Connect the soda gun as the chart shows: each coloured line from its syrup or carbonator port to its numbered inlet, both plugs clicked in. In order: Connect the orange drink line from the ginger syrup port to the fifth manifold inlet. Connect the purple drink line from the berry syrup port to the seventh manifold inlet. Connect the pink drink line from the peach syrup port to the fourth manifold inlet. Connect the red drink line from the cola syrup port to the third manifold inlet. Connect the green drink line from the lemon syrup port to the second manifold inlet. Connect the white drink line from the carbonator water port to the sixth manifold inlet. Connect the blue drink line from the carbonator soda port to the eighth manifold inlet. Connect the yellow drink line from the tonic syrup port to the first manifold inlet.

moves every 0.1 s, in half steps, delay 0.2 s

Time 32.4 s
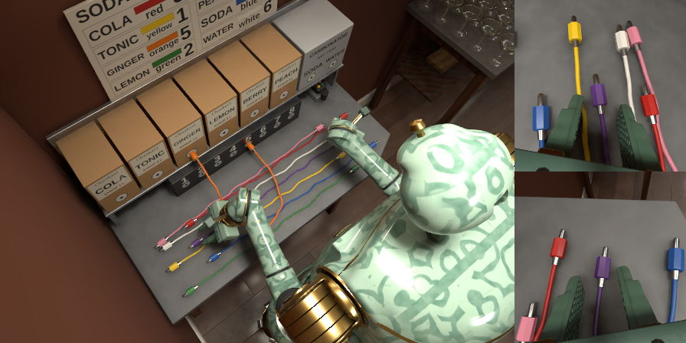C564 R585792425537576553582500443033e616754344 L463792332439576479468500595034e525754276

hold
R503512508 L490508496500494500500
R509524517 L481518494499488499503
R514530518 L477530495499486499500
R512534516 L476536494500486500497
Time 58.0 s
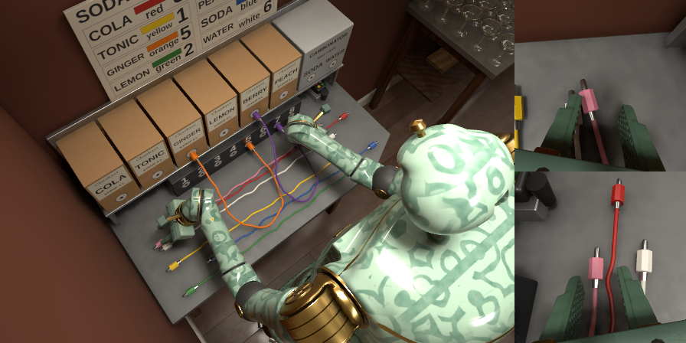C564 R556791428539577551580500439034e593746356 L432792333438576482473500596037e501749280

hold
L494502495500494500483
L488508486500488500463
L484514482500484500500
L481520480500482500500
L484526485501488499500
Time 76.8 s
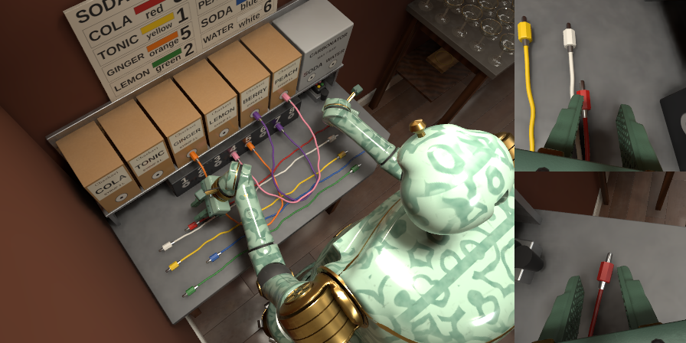C564 R580788442534577555585500448034e615750363 L457787349439576480469500595034e514749291

R500504500500502500500
R501500499
hold
R500500500 L499500499500500500503
R504508504500502500500 L497504494500496500500
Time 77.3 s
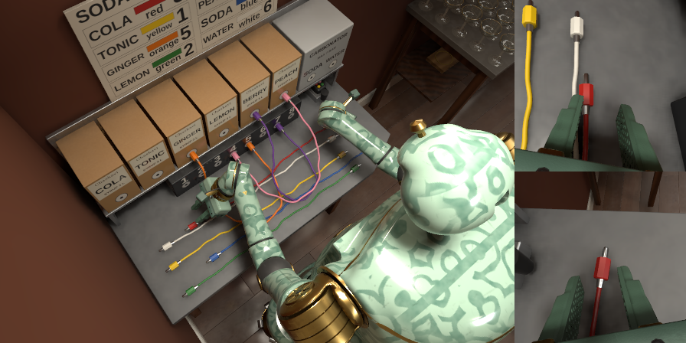C564 R580791442537576553582500443034e613749364 L457791349440576476463500593034e514748294

R509516508 L497510489500490500492
R509522511500504500500 L496514486500482500500
R508526512 L495518482500478500494
R506526511499502501500 L492524482500480500500
R506524508 L491530483500484500500
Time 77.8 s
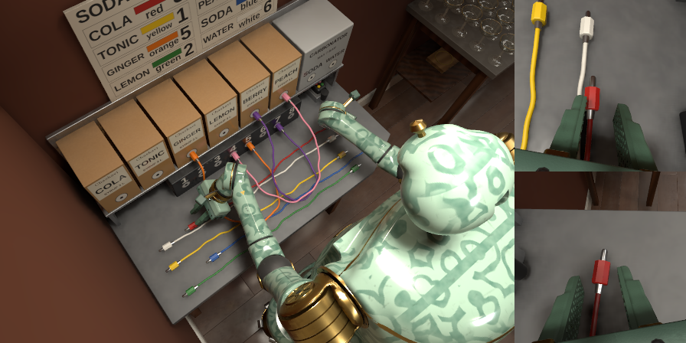C564 R581795444539576552581500441034e613749365 L456794347443577471455500589026e514747295

R504520504 L492528488500490500500
R503516503 L493522493
R501508501 L496512496
hold
hold
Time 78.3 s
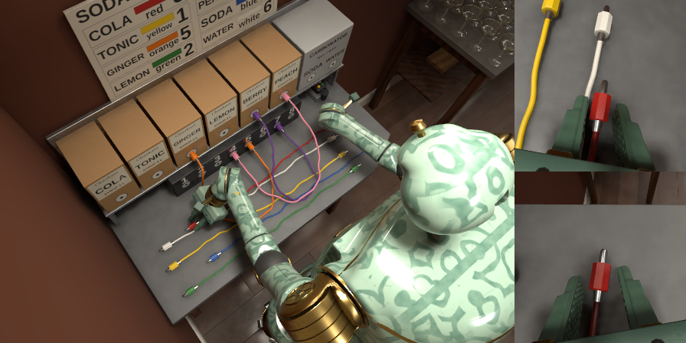C564 R582801446538577551580500440034e613748367 L454801344446576465446500584026e512746298

R500500500500500500466 L501500499500500500474
R500500500
L500500500
hold
hold
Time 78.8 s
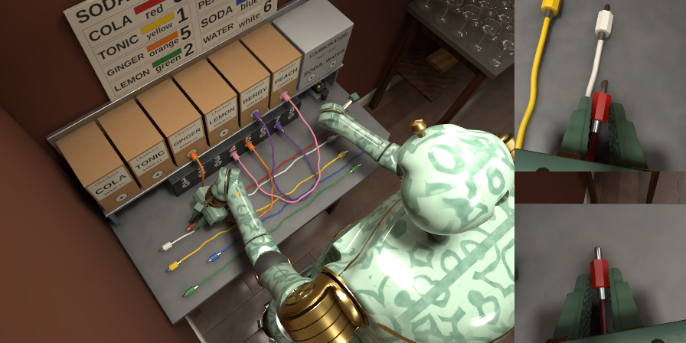C564 R582801446538577551580500440018e613748368 L454801344446577465446500584018e512746297

hold
R505478491 L504484496
R510458480 L511468491
R529452456501498499500 L524458476500502500500e528518469
R545458435501494499500e558524439 L536458460500506500500
R555466418501492499500e571522427 L547464445499508501500e541528437
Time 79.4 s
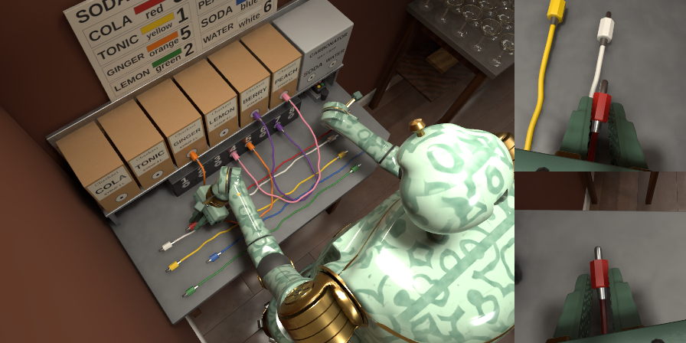C564 R584796443538577551581500441018e614749365 L455796342446577466446500584018e514747296

R559474411500492500500e575516420 L554472438499508501500e540524429
R562478411499492499500e578506420 L555480434499508501500e536520422
R565478410500490497500e582496421 L557482431497510500500e540516417
R562468413500486497500e585488424 L560480430497510500500e545510417
R550454424500482500500e580480438 L558476433500512500500e546504420
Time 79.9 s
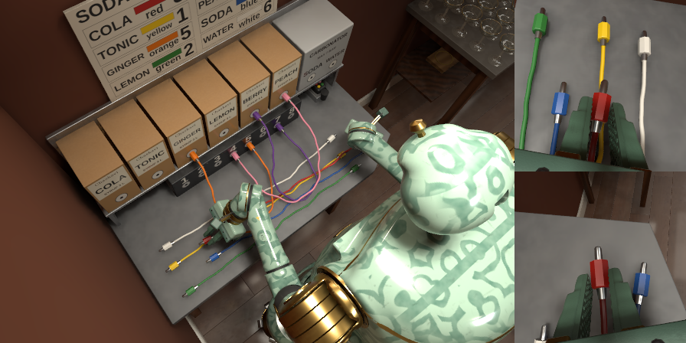C564 R599788420533577555585501448018e633754345 L469788327443577471454499589018e524754278

R515434457500476500500e550484472 L552464442500518500500e537498423
R474420487500470500500e510496504 L543450458497524500500e524494435
R432430495500466500500e477508520 L518442492497528500500e503496470
R406450488502464504500e463512520 L493440523497530500500e483502504
R397474474502468507500e461512516 L471446535497530500500e464504519
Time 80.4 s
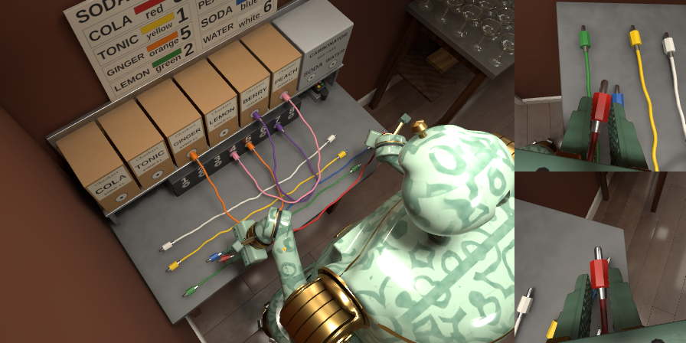C564 R604774407522577560594501465018e649750334 L482780313439577480467499594018e534754257

R391488463500470508500e464510513 L458456532496530499500e450504517
R390496457500470508500e464508513 L452466526496530499500
R392498456499470510500e462508512 L449472524496532502500
R392498456499472510500e458508513 L446476521496532502500
R390496457499472510500e453506517 L444480520494530500500
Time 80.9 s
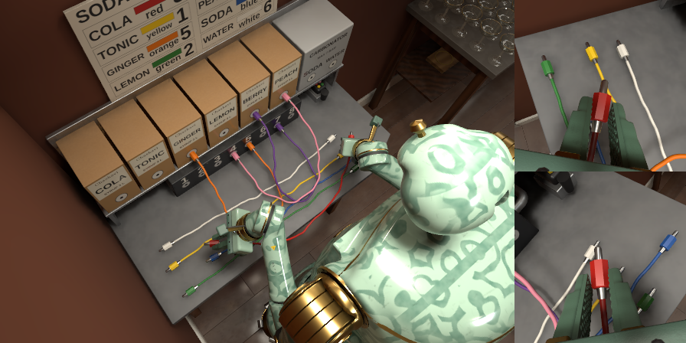C564 R574766399497576565600507497018e638753338 L473766321436577496498503600018e524755259

R389498456499470510500e450504517 L443482518494530500500
R390500454498470511500e450502517 L443484516494532500500
R390500454496472510500e447498520 L443484516494532500500
R396500460496474510500e447496522 L448484515496528502500
R435500476497482506500 L468490509499518501500
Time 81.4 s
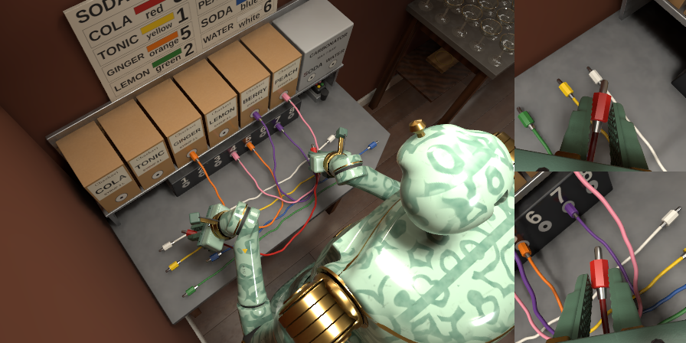C564 R544766388474576560596515522018e625755342 L457761326436576511527509596018e505752257

R477500490
hold
hold
hold
hold
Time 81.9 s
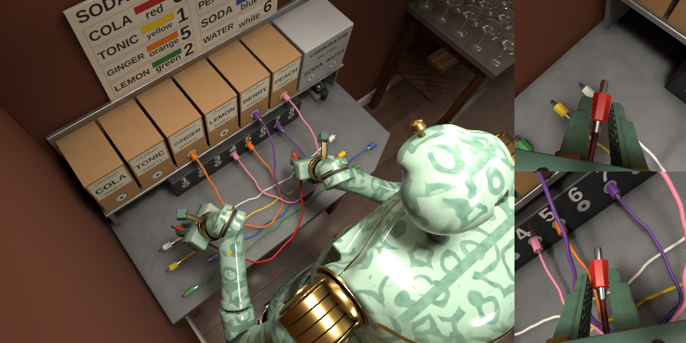C564 R533766383466575556593519532018e617754345 L452760328437576517537510592018e495748254

Le516508509
L501498501e539516519
Le555520526
Le559520527
Le554516527
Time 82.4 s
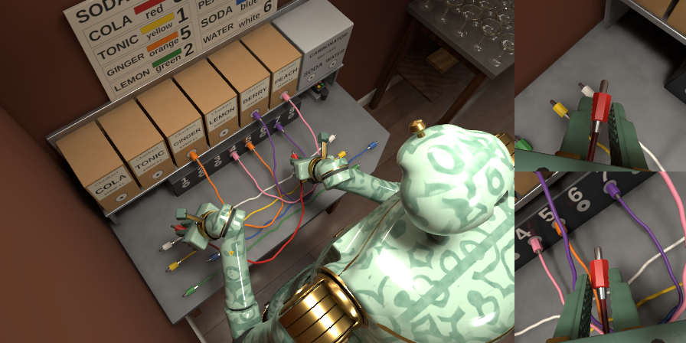C564 R533766383466575556593519532018e617754345 L452760328438576517537510592018e499750255

L501500499
hold
hold
R493500496500498500500 L496498502500502500500
R455504484499488504500 L476494508497512500500
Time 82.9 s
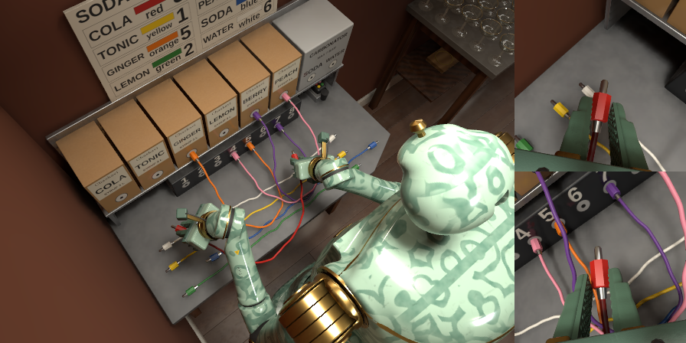C564 R533766383466575556593519532018e617754345 L452760328437576517537510592018e509753260

R415508469496480507500 L454488512496524502500
R395516464495476509500e448488531 L443488516494530503500
R392524467496476510500e448484539 L441490517494532503500
R397536474495478512500e449482538 L442490520494532503500
R401544481493480510500e449480535 L440492521496532504500
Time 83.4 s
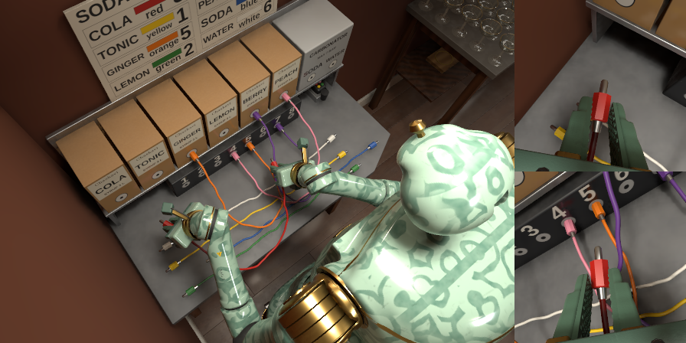C564 R515769377455575549587523544018e609753348 L442758331440576525553514584018e500750258

R403552488493482510500 L436498523496532504500
R408556497493484507500 L436504523496530504500
R423558511495488506500 L440516524496524504500
R439556523496492504500 L449526524497518506500
R458548529 L463526520497514506500
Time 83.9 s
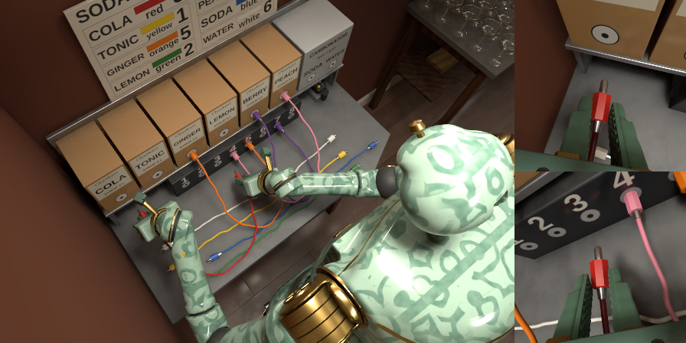C564 R489782375443573538577532555018e594747357 L425758337446575537573521565018e482741254

R472536528 L472522516499510504500
R487518518 L486512506
L496502502
hold
hold
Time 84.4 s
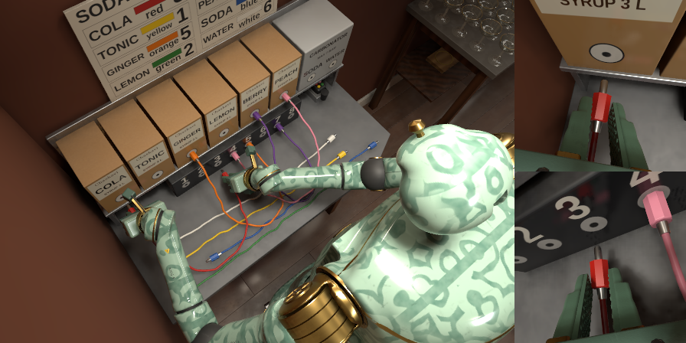C564 R480792381441572536575534556018e584741360 L417764341447574541578524558018e477738255

hold
R498498509500494503500
R495494517500488503500 L499498501
R491494525500488500500 L492492512
R489496527500492500500 L483488522
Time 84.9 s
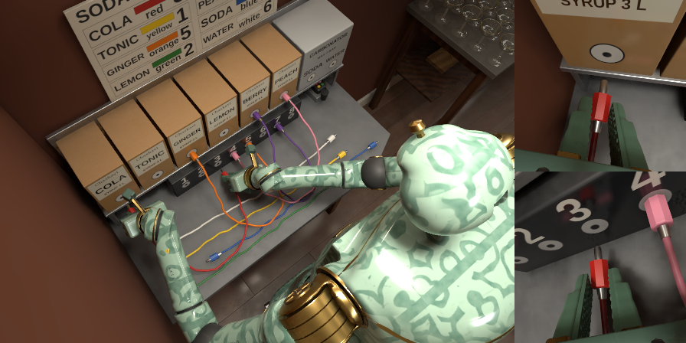C564 R480792382439572534573534559018e584741361 L417764341447574541578524558018e477738255

R487498523500496500500 L480492525
R487498520 L483496525
R487498518 L483498525
R487498520 L483498522
R483498522 L483500525500502500500
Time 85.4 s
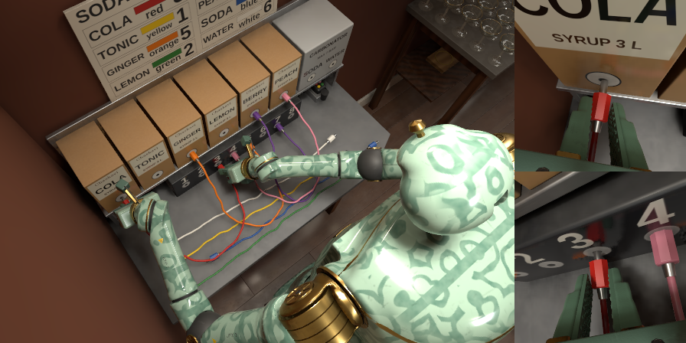C564 R476791388438572530570534562017e582737365 L412762347447574540578524558018e475736262

R479498527 L483500525
R481500524 L486500522
R487500515 L491500513
R495500506e503500506 L499500504
R501500496e512506505 L506500497
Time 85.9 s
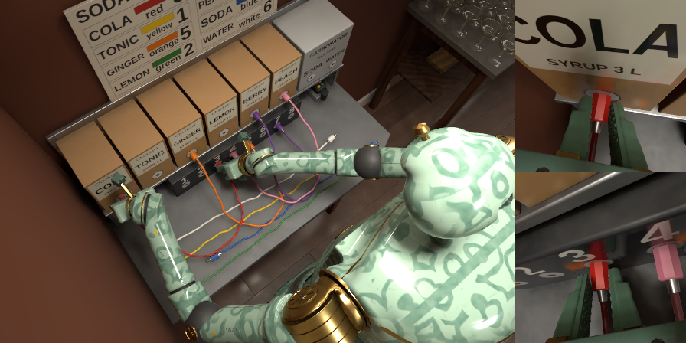C564 R475791390438573530570534562018e578734366 L410762350447575539578524558018e473735267

R503500494e510506501 L506500497
L506500497
hold
hold
R497500503 L502500504
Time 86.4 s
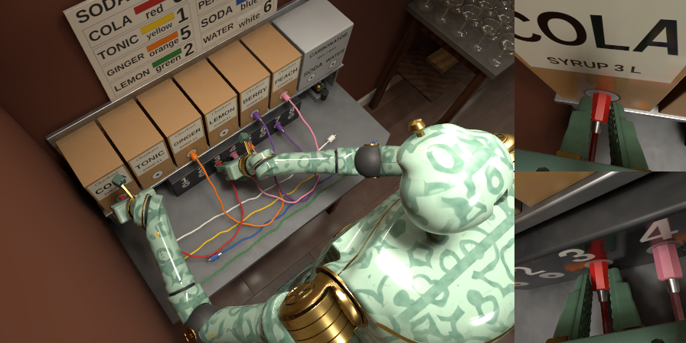C564 R475791390438572531570534562018e579735367 L410762350447574540578524558018e474735265

R495500509 L498500509
hold
R493500507500500500514 L497500506500500500515
R493500507501500501512 L497500506500500500513
R495500506
L500500500
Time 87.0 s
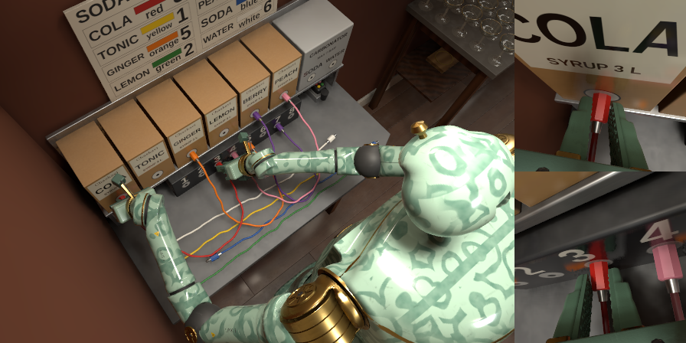C564 R475791390438572530571534562023e579734367 L410762350447575540578525558026e474735266

R506494497 L504496496
R517484491 L512486489
R530470484 L522474485
R544452478 L536468476
R555440472 L549464469
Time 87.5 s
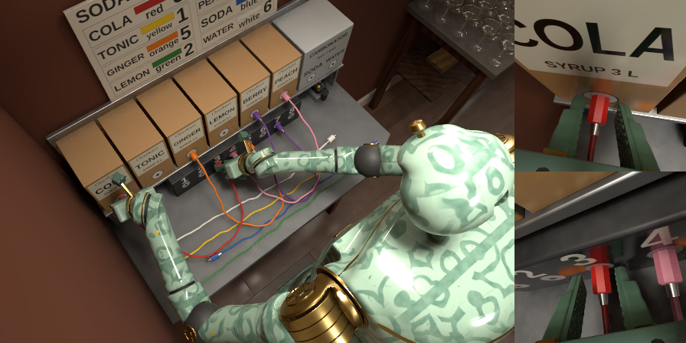C564 R475790390438572531570534562030e580735367 L410761350447575540578524558031e474735266

R568436470501502499500 L559468462501496499500
R575438474503504497500e559528497 L563476457503490497500
R583442486505512491500e552526490 L560492452503480497500
R591448501509518487500e541524478 L556508451504472496500
R597454515513524482500e534522469 L547516451505468494500
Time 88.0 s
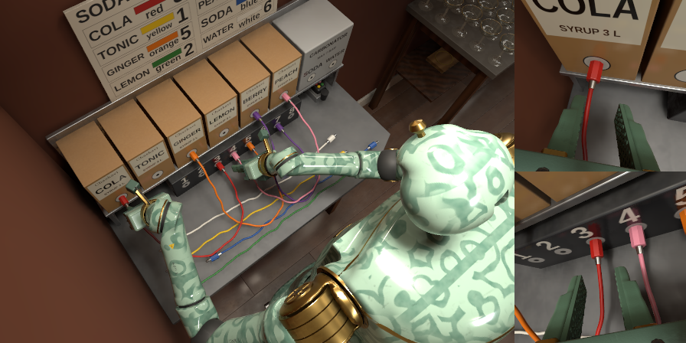C564 R491775383438572532571533562030e597744368 L424753341446575539576523561031e478738257

R600458523513528480500e526520462 L540518456505468494504
R601464529513530480500e519520458 L535522459505468494500
R601470532512532478504e515518454 L532524462505468494500
R598480529509534481500e513516453 L532524462505468494500
R596490525506536484500e517516451 L531524460506468497500
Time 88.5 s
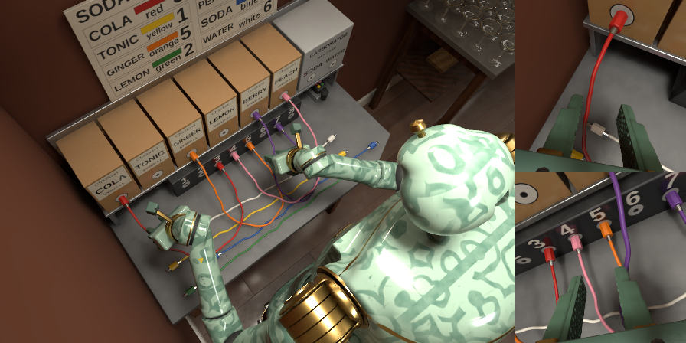C564 R517763387458576551587516548030e607750360 L436756329440575528558516580035e491746252

R600500523505538486500e522514452 L532526459507468498500
R599508522502538489500e529512456 L533526460507468498503
R599516519501540493500e536510460 L532526462507468498500
R596524516501540496500 L529528465506468497497
R591530512501540499500 L528530466506468497500
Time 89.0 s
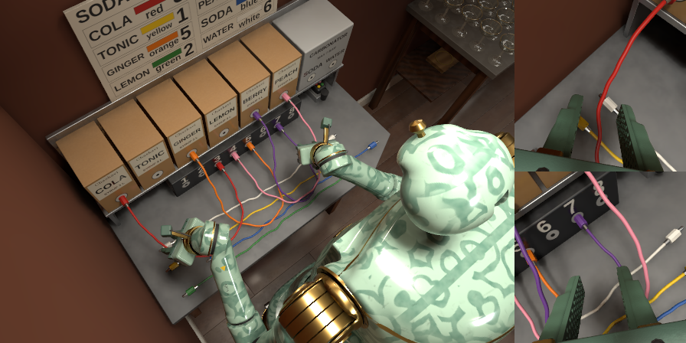C564 R543761394487577563598502518034e613753348 L444763318437576515532509594037e506751250

R588536510501540499500 L529534465507468498500
R582540504501540499500 L531538463506468500500
R575544501501538499500e531500472 L531542463504468501500
R566554492499538499500e526500472 L528550463503470500500
R559562483499538499500e520498466 L526556462503470500500
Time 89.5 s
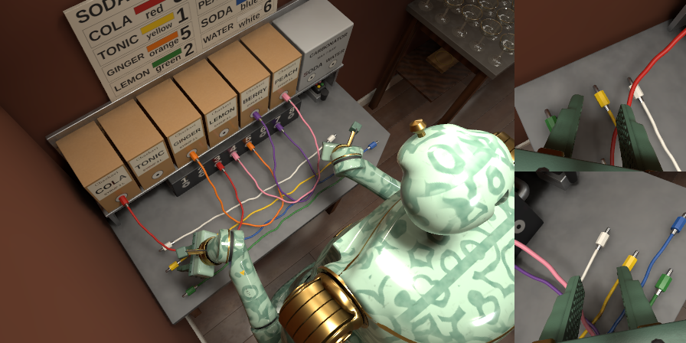C564 R567769397511577563598501482034e624755338 L452772308436577500502502600034e521753248

R545568474500536500500e509498463 L522556463501472501500
R534570469500534500500e501498466 L521556468500474500500
R524558473501526499500 L516546474500480500500
R517540481500518500500 L512534481500484500500
R509520490500510500500 L507518490
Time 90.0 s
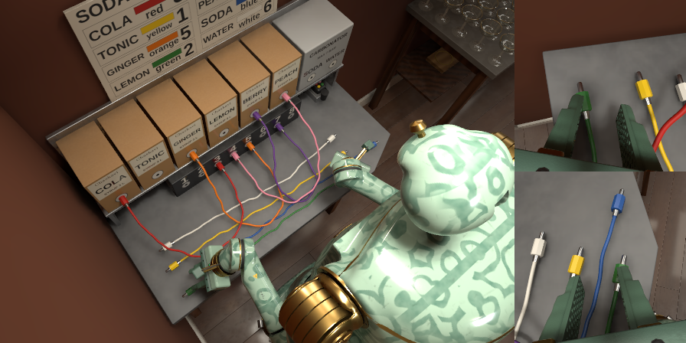C564 R581786392532577556587501450034e628755330 L459787298438577484476500597034e531753246

R504506496
hold
hold
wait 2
R505510507 L490510496e486500495
R509522514 L481524491e475500491
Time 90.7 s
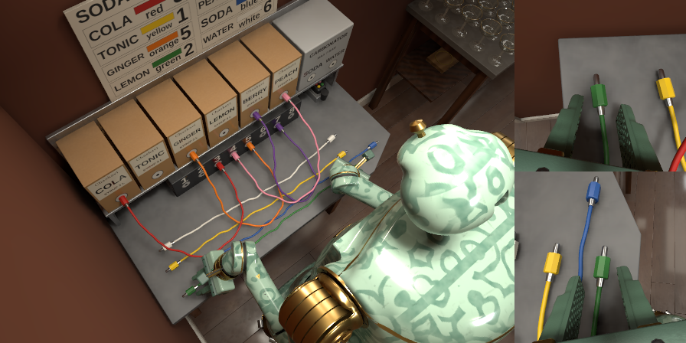C564 R584792389537576553582500442034e628754327 L460792296439577480469500595034e533753246

R512532516 L478532491e475500491
R512534516499500501500 L480534493500500500500e479500497
R509530511 L486530495e483498498
R507526507 L491526498e486498498
L496516499
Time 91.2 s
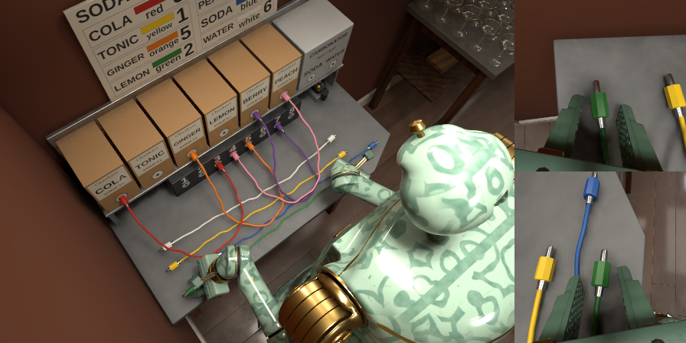C564 R586798392537577553582500442034e631755331 L456798294439577480469500595034e528753244

hold
R501500499
R501500499500500500466 L501498499500500500466
R500500500
hold
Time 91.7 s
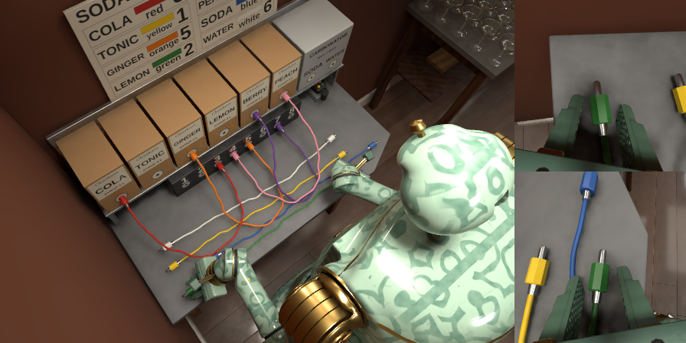C564 R587801393537577553582500442034e632754332 L455802294439577480469500595034e526752244

hold
hold
hold
L500500500500500500517
hold
hold
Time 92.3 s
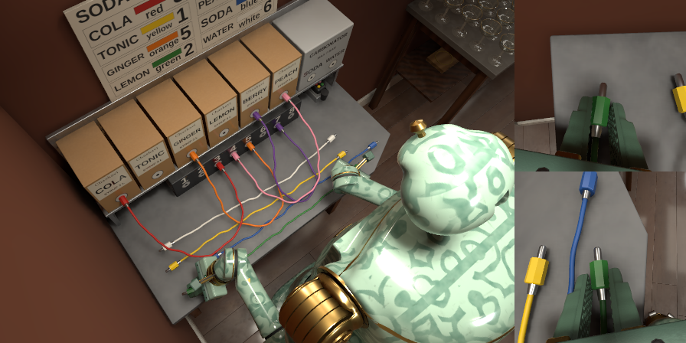C564 R587801393537577552582500442018e632754332 L455801294439577480469500595017e527752244

hold
L503500503
L509500505
L512500505500500500466
hold
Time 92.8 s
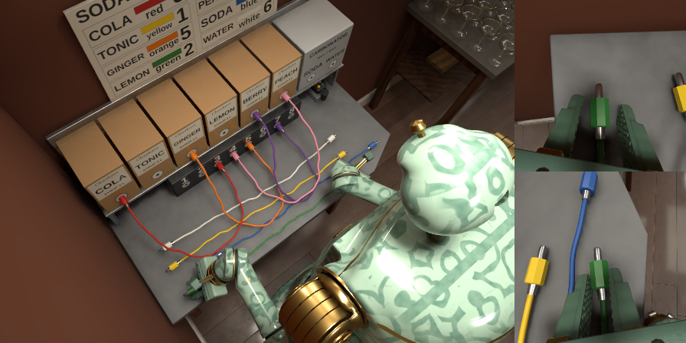C564 R587801393537577553582500442018e632754332 L455801294439577480469500595034e527752244

hold
hold
hold
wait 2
R500484500 L501478501
R497466500 L504452504500502500500
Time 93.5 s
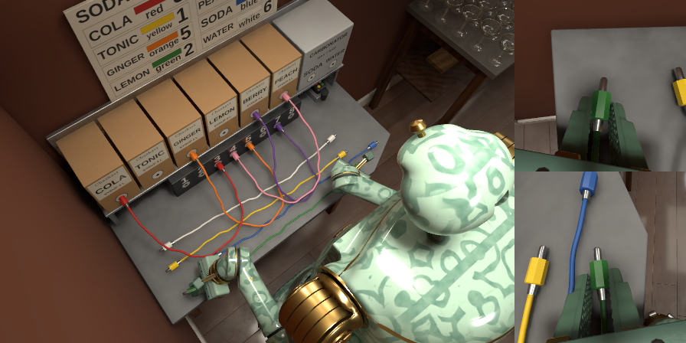C564 R587801393537577553582500442018e632754332 L456802295439577480468500595018e528753244

R492448500500494500500 L505428513500512500500e504500496
R486436501501486499500 L502414521500524500500e492498490
R480428504501478499500e505500507 L499412528497532500500e485498489
R476426508501472499500e505500515 L500414533499536501500e480498493
R474430511500470500500e499500518 L506422541500538500500e479500497
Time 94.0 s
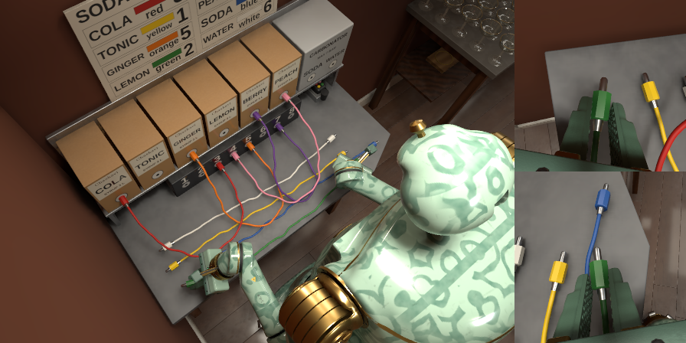C564 R585789393533577555586500448017e631754330 L457785298437577488480500598018e529752243

R469436510500470500500e495500520 L517436550500538500500e479502505
R465442509500470500500e493500523 L523448558500538500500e481502512
R461450508500470500500e488502525 L530460562500536500500e481504515
R455458505500472500500e483502525 L539470567500538500500
R449462503500470500500e477502528 L545476573500538500500
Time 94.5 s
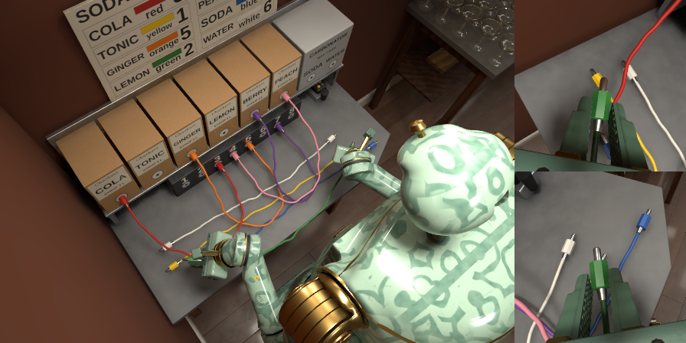C564 R576772395516577562597500474017e631755335 L461767311436577510515500599018e524752244

R445468501500470500500e476500530 L548482576501538499500
R442476501500470500500e475498531 L552486577501538499500
R436480499500470500500e473498532 L553488578501538499500
R432482498500470500500e469496534 L553490578501538499500
R429482498499470501500e466494534 L553492578500538500500
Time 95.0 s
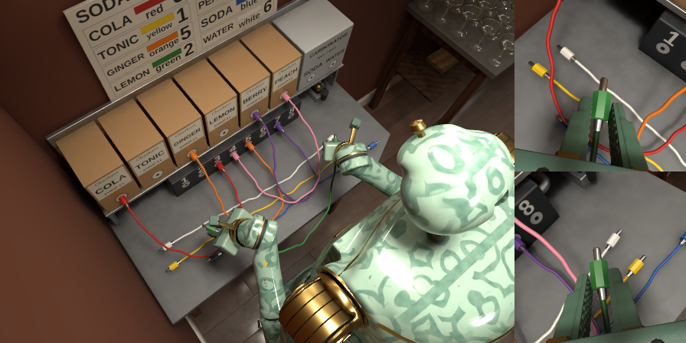C564 R562763396499577564600500502017e625755343 L474762331444577531549501587018e519754251

R428482497499470501500e466492534 L549496580500538500500
R429482495500470503500e468492536 L542516581501536499500
R432484495501470501500e469490537 L529538581501532499500
R429484498500470500500e467488540 L505562572501522499500
R426484501499470501500e464482543 L480578560501512499500
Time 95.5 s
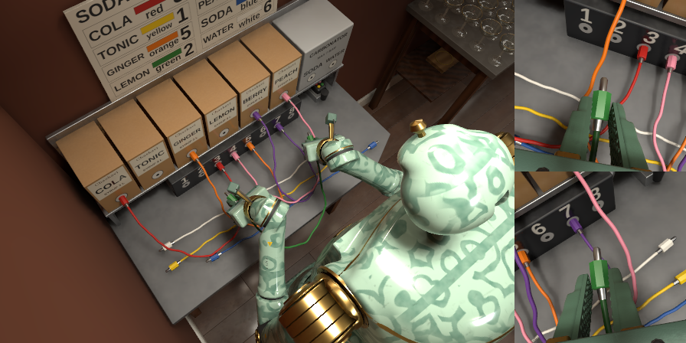C564 R543759395481577561596500529017e616753352 L487763352457577548575501566018e513754261

R424488504499470501500e464480546 L464584554
R424494507499472501500e466476547 L454578550
R428502511499478501500e468476544 L447568544
R436508515500482500500 L441560535
R450510514500488500500 L446546524
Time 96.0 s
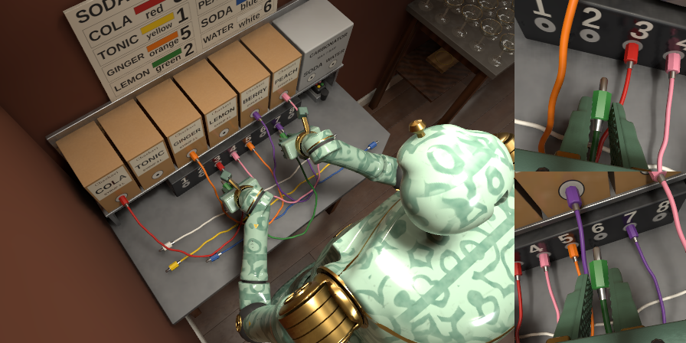C564 R522756397466577554585500553017e606748363 L480783369461577551580501560018e502751268

R465508512500492503500 L458530513
R483504506 L476516505
R497500503
hold
hold
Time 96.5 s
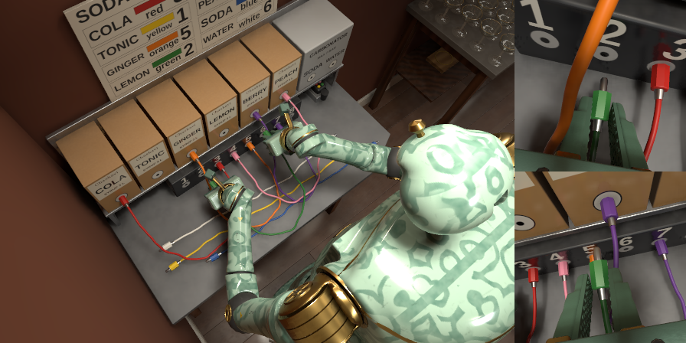C564 R512758400461576551580500560017e600744370 L470792374461577551580500560018e496748273

hold
hold
hold
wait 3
L489496506500506500500
L481494512500508500500
